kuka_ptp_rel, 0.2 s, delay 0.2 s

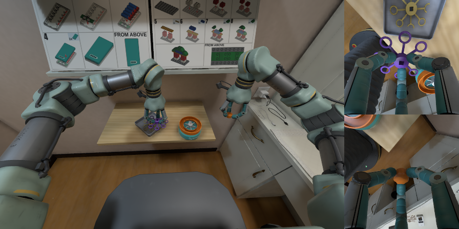R joints 78 48 -58 102 151 -153 -168, 488 -297 160, -1 0 -100, 22 -98 0, 23, tips 0 -20 145, 16 9 145, -18 9 145. L joints 91 19 -84 94 -130 119 26, 500 49 124, 0 0 -100, 99 -14 0, 23, tips 0 19 145, 17 -10 146, -17 -9 145. Torso joints 300. Base. Head -3 44. Camera 109 -5 538, 71 -3 -70, -5 -100 0

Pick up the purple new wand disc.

R: PTP_REL {A1 0.03, A2 -0.01, A3 -0.03, A4 0.05, A5 0.03, A6 0.00, A7 0.06}
R: GRIP(8.1)
L: PTP_REL {A1 0.42, A2 -3.89, A3 -0.29, A4 -3.85, A5 0.48, A6 -0.50, A7 -1.57}
L: GRIP(7.8)
